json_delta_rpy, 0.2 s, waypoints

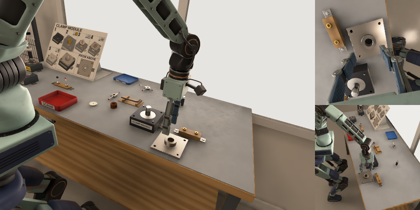R 386 -330 88, 0 1 -100, -99 -16 0, 65. Base. Camera -116 -554 468, 76 43 -49, 54 -83 11

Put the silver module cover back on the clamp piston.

{"arm": {"position": {"x": -4.7, "y": -11.0, "z": -15.8}, "rotation": {"roll": -0.5, "pitch": 0.0, "yaw": 0.0}}, "base": {"forward": -0.1, "left": 0.2, "turn_left": 0.0}}
